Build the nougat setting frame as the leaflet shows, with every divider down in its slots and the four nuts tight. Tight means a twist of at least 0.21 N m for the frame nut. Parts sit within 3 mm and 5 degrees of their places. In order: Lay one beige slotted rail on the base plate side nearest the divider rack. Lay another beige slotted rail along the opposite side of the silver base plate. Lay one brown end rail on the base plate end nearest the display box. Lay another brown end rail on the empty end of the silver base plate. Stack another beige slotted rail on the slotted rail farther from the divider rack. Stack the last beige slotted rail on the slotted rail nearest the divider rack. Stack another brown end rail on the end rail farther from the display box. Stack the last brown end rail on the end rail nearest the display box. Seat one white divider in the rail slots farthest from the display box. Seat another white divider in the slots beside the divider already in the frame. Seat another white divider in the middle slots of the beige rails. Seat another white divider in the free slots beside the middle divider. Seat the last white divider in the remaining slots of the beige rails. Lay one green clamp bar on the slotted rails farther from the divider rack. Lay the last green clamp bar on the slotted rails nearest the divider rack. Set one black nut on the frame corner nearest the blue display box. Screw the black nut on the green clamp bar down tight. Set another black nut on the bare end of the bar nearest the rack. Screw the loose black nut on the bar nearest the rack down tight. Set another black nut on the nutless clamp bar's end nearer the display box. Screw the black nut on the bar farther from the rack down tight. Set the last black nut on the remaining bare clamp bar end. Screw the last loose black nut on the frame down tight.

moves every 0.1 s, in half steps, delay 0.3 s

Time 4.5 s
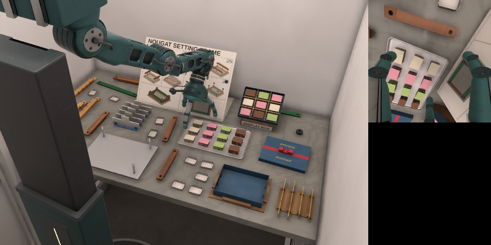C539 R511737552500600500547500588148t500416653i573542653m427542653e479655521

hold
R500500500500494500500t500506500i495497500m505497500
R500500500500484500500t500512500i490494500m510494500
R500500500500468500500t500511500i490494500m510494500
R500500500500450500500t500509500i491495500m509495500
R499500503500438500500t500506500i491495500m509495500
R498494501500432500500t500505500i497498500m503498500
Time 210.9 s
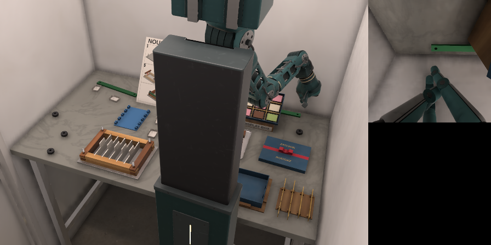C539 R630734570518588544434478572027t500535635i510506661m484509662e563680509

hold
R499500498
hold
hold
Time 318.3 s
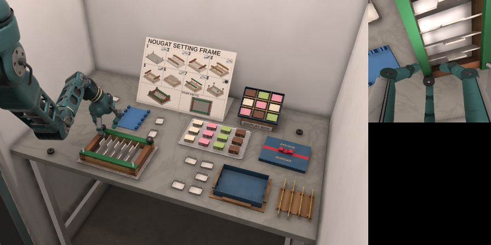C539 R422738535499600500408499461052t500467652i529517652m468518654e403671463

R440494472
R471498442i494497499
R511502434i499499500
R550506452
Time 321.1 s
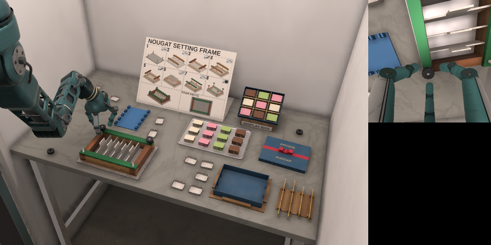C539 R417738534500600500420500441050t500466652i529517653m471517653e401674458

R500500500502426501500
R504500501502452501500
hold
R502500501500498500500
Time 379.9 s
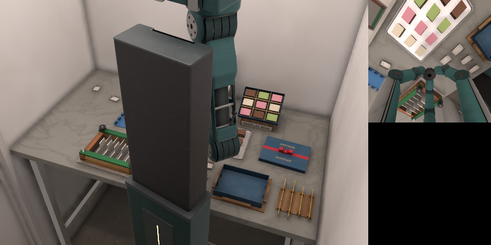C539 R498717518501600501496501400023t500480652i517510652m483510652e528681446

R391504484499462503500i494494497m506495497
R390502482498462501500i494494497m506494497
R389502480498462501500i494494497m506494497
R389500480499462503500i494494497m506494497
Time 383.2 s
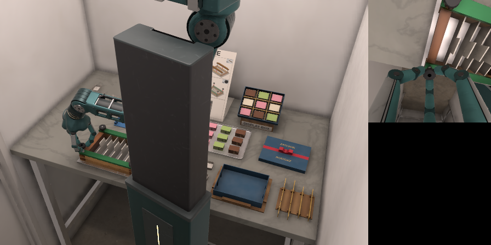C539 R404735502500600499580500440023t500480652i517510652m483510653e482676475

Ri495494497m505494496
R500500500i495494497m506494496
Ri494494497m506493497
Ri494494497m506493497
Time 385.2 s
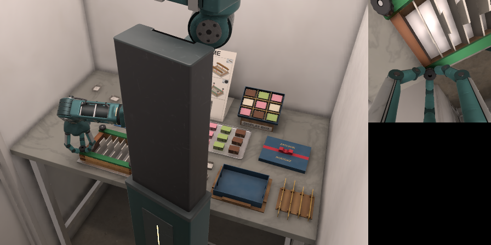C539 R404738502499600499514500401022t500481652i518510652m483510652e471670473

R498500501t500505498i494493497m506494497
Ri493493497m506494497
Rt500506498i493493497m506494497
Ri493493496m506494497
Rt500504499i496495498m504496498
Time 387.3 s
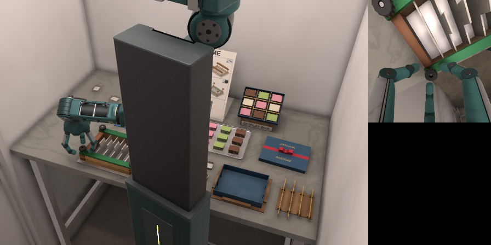C539 R404738505500600500513500401050t500467652i529517653m471517652e470669475

R487498439
R517496437i494496498
R554500466
R566502502i499499500
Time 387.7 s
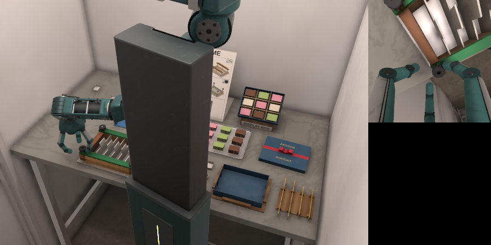C539 R399737501500600500514500401053t500466652i533519653m471517652e465666473

R554506540t500505499
R518502558t500507499
R472498555t500502500
R440498537502502499500
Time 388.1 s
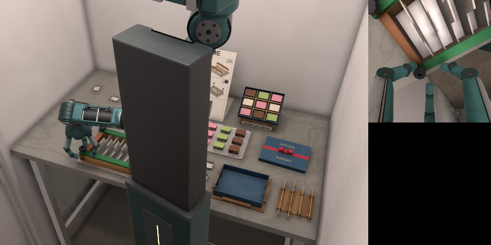C539 R409738500500600500514500401052t500465652i529517652m471517652e477674472

R434500502m507496499
R451500465m502499500
R489498438
R523496435i491495498
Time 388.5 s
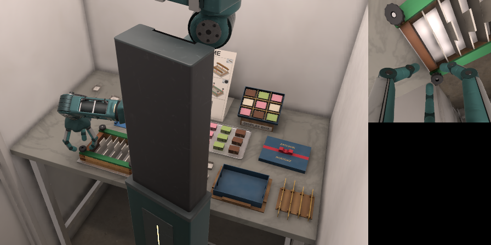C539 R401738507501600500513500401052t500467652i531518653m470517653e466666476

R555500463
R563502504i498499500
R553504542
R520500562t500507499
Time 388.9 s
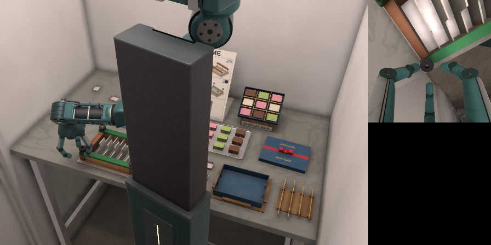C539 R403737496499600501513501401054t500461654i529517652m471517653e471670471

R479500556t500501500
R448502535
R438502498i501500500m508495498
R449500461m503498499
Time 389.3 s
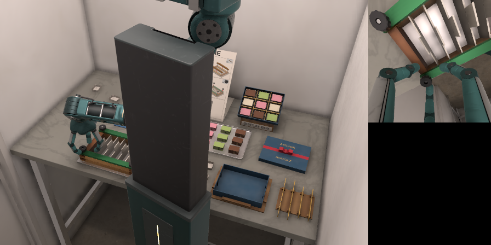C539 R408737506500600500513500401054t500467652i529517653m464521654e474672475

R486498438
R519496436i493496498
R556500465m499500500
R564502503i498499500
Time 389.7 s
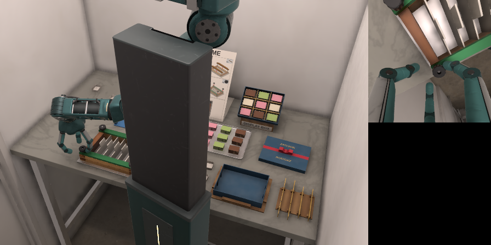C539 R399738501501600500513500401053t500467653i533519653m471516652e465666473

R554506540
R519502560t500507498
R475500556t500502499
R444500535
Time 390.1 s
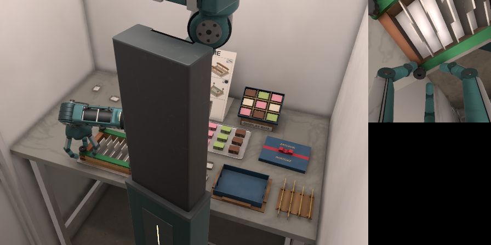C539 R409738500500600500513500401051t500465653i529517652m471517652e477674472

R435502500t500499501m507496499
R448500464i501500500m503498500
R485498440t500499500m501499500
R516496435i492496498
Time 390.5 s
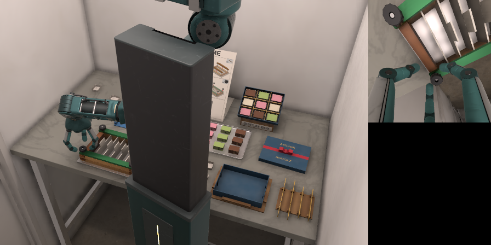C539 R401738506501600500513500401051t500467652i530517653m470517652e466666476

R552498465
R563500504
R555506542t500505499
R524502560t500507499i500500501
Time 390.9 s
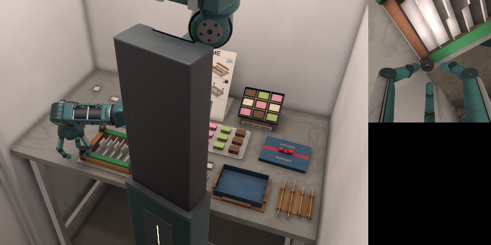C539 R402737496499600501513501401053t500462653i529517652m471517652e470670471

R479500556t500502500
R446500534
R436502497m507496498
R449502461i500500499m502499499
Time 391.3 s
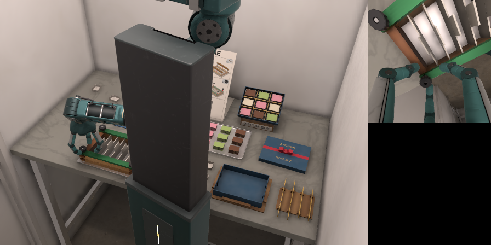C539 R408738506500600500513500401054t500467652i529517653m465520654e473671475

R485498440
R516496438i492495498
R551498467
R564502506i499499500m500500501
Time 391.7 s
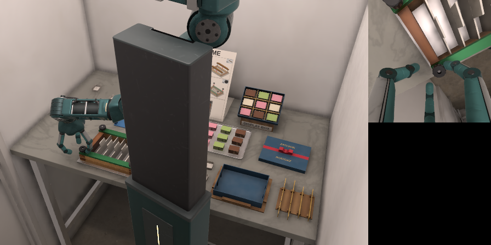C539 R398738501501600500513500401053t500467652i533519653m471517652e464665473

R554508544
R522504561t500506498
R477500557t500501500
R448500534m503498499
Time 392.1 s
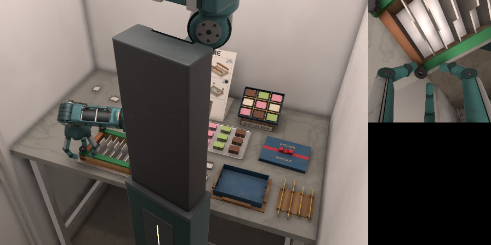C539 R409739500500600500513500401051t500465653i529517652m471517653e476673472

R437502496m506496498
R452502459m502499499
R486500438
R518502435i493496499
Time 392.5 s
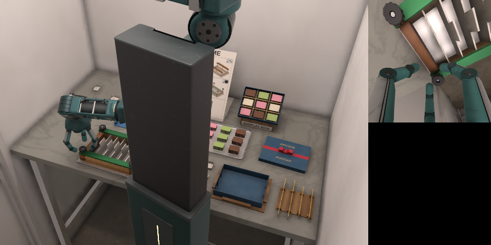C539 R401739507501600500513500401052t500466653i530518653m470517653e465666476

R554502466i495497499
R565500505i499499500
R557502541
R521498559t500506498
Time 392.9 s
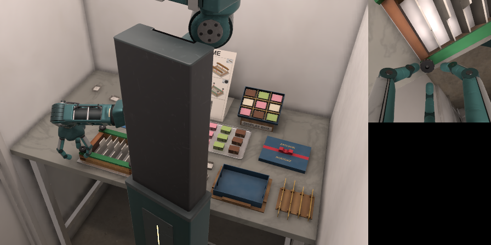C539 R403739496499600501513501401053t500462654i529517652m471517652e470670471

R476498555t500502499
R444496535
R436498497t500499500m507496499
R450500460m502499500
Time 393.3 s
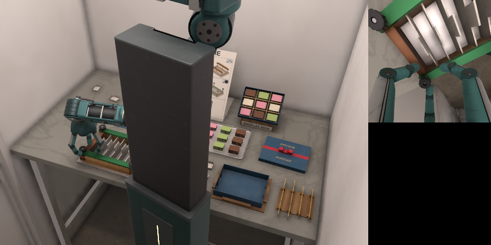C539 R408739505500600500513500401054t500467652i529517652m465520653e473671475

R488498441
R521496440i493496499
R555500467
R561502505i499499500
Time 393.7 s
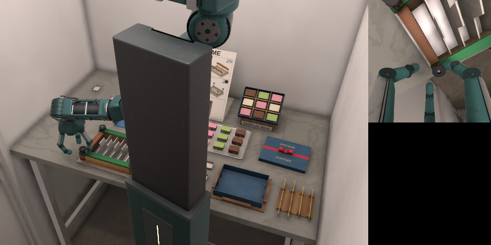C539 R399738501501600500513500401053t500466652i532518653m471517653e464665473

R553506542t500506499
R520502562t500507499
R477500557t500502500
R445498537
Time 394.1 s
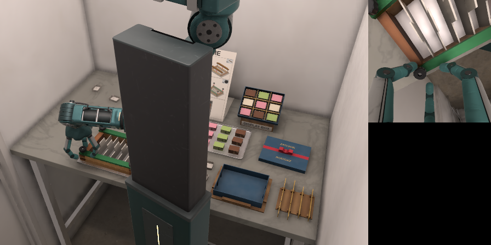C539 R409739500500600500513500401051t500465652i529517653m471517653e476673472

R438500498t500499500m508496498
R453500461m503498499
R489500438m501500500
R515498441
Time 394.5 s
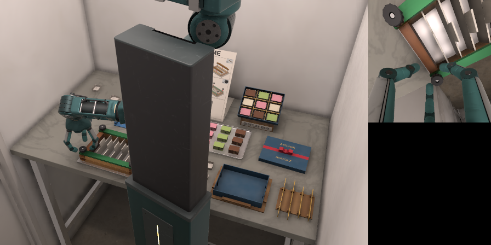C539 R401739507501600500513500401051t500467652i529517653m470517653e466666476

R529500487i497498499
R525500528
R515502530
hold
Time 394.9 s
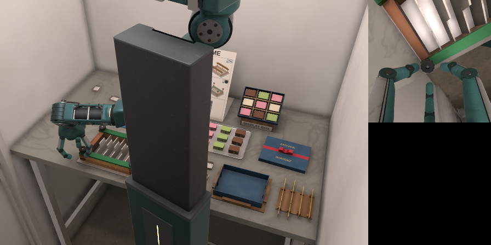C539 R402738498500600500513500401051t500466652i529517653m471517653e469669472

hold
hold
hold
R496498527
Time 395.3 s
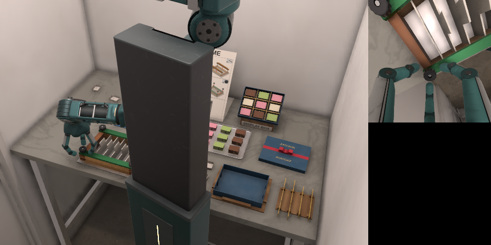C539 R404739502500600500513500401050t500466652i529517652m471517653e470670473

R488496547
R471496517
R460500471
R481498440
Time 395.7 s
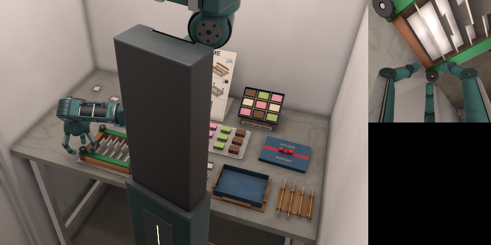C539 R403738506500600500513500401050t500466652i529517652m471517653e468668476

R507496431
R546498458501500502500i495497499
R566500498
R560504539
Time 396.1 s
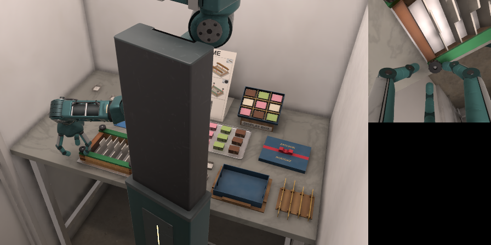C539 R400738497500600500513500401051t500466652i530517653m471517653e466667472

R534502559t500508499i501500500
R485498559
R448500540t500501500
R436502506m507496498
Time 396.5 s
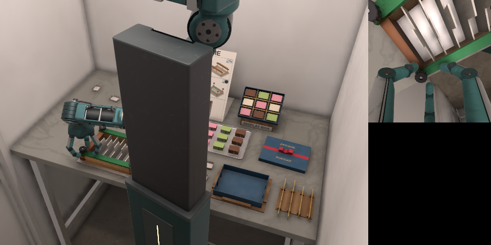C539 R410738503500600500513500401052t500466652i529517652m469518653e477673473

R443502468t500499500
R480500443
R511496434i493496499
R549498459i493496499
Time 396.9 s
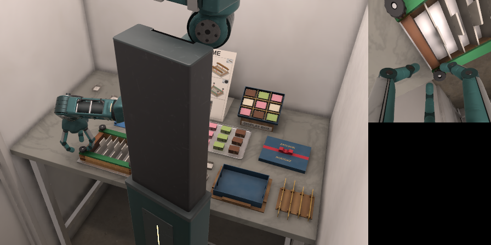C539 R399739505501600500513500401055t500467652i536521653m471517652e464665475

R565498496i498499500
R557504536t500504499
R529502557t500508498
R484498557t500503500
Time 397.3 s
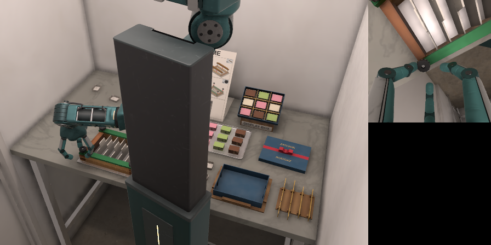C539 R406738497499600501513501401054t500460654i529517652m471517652e474672471

R451500541t500501500
R438502507t500499500
R445502467t500499500
R479502441
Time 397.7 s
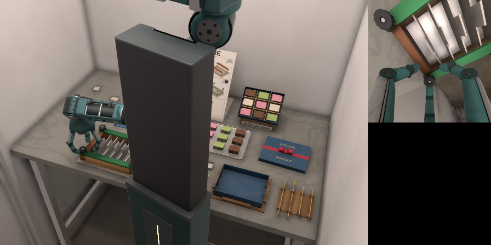C539 R405738507500600500513500401051t500467652i529517653m469518652e471670476

R511500434i494497499
R549500459
R563498497
R557502536
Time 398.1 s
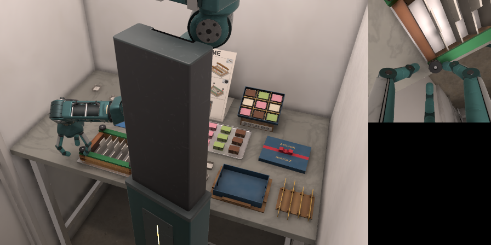C539 R400739498500600500513500401051t500466652i530518653m471517652e467667472

R530502559t500508499
R485500559t500503500
R449500542t500501500m502499500
R438500507t500499500m507496499
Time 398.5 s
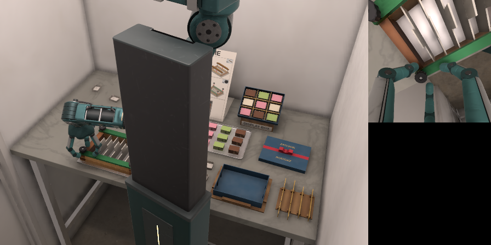C539 R410739503500600500513500401052t500466653i529517653m469518652e477673473

R447500466m503498500
R482498442m501500500
R516498434
R549500459
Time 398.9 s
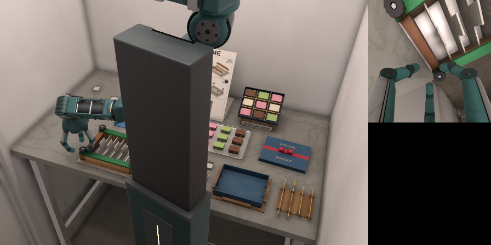C539 R400739505501600500513500401053t500466653i533519653m471517652e465665475

R563502497
R554504535
R526500559t500508498
R483498558t500502499
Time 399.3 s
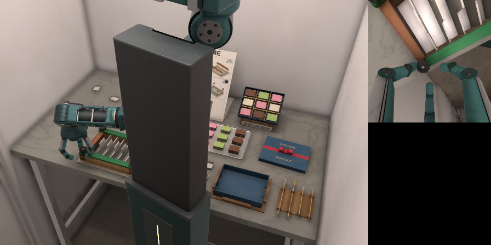C539 R406738497499600501513501401054t500460654i529517653m471517652e474672471

R451500541
R440500506m507496498
R448498468m503498499
R481498445i501500500m501500500
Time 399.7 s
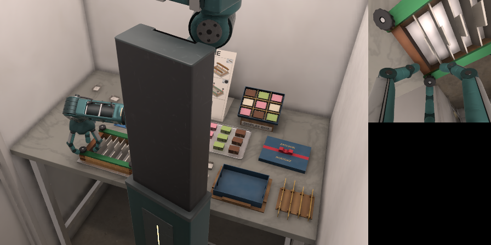C539 R405739507500600500513500401052t500467652i529517652m469518653e471670476

R512500435i496498499
R546500458
R563500492
R555504533t500503500
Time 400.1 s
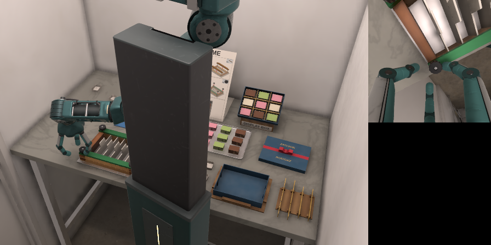C539 R400739498500600500513500401051t500467652i530517653m471517652e467667472

R527504558t500508499
R481498559t500503500
R447498541t500501500
R436500506t500499500
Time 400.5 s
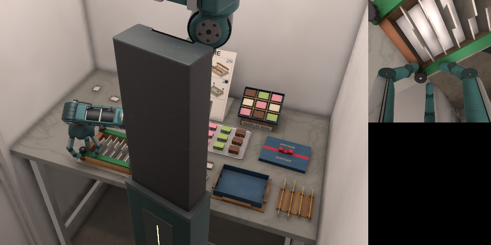C539 R410739503500600500513500401052t500466653i529517652m470518653e476673473

R447500471
R493500465
R532500470499494503500
R535500484501464502500i494497499
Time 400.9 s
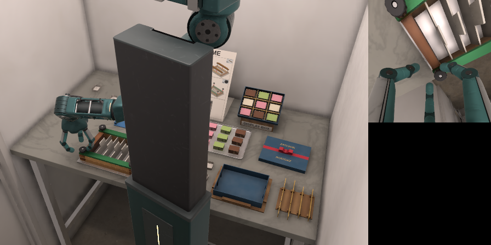C539 R399739506501600500513500401054t500466653i534520653m471517653e464665475

R517500494500432500500i498499500
R503500501500416500500
R500500504500412500500
R500500504500412500500i501500500
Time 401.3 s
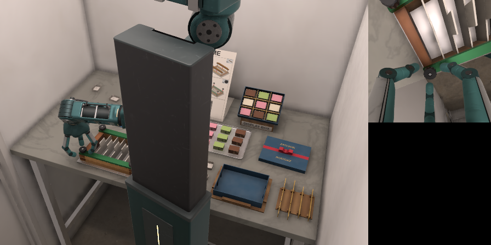C539 R404739501500600500539500408050t500466653i529517652m471517653e475672473

R500500500501418502500
R500498500501448502500
hold
hold
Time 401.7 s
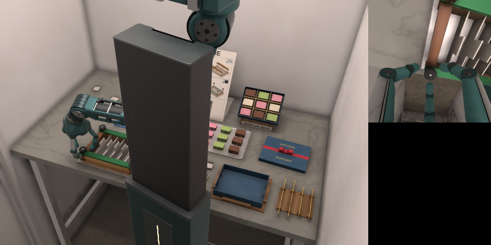C539 R404739502500600500586500449051t500466653i529517652m471517653e482676475

hold
hold
hold
R504502498
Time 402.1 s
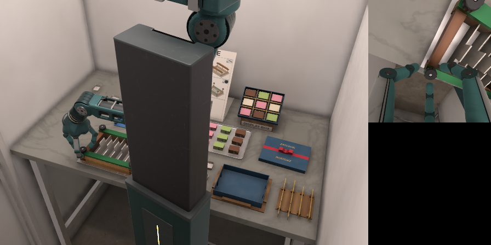C539 R404738502500600501590500456051t500466653i529517652m471517653e483676475

hold
R502500499500498500500
hold
hold
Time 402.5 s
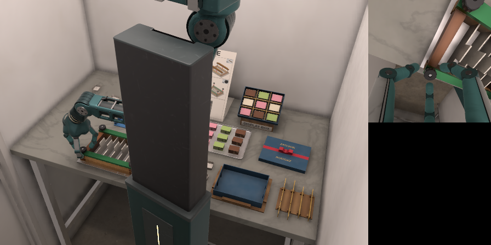C539 R404739502500600500590500456051t500466653i529517652m471517653e483676475

Rt500503500i498499500m503498500
Rt500505500i496497500m505497500
Rt500505500
Rt500505500i496497500m505497500
Rt500505500i496497500m505497500
